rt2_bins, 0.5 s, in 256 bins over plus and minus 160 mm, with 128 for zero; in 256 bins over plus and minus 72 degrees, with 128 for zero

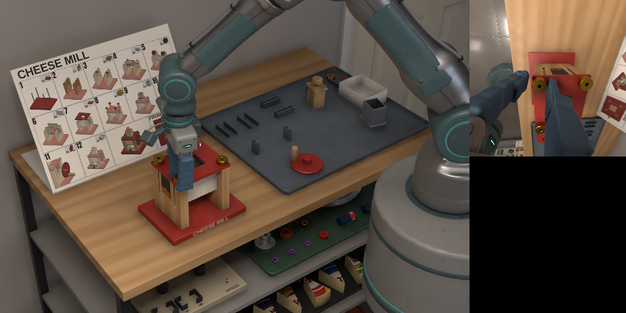R 402 427 154, 10 -2 -99, 97 -22 11, 34. Base. Camera -759 1073 1165, 67 -45 -59, -56 -83 1

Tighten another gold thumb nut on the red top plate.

0 129 135 128 128 128 186 158 128 128 128
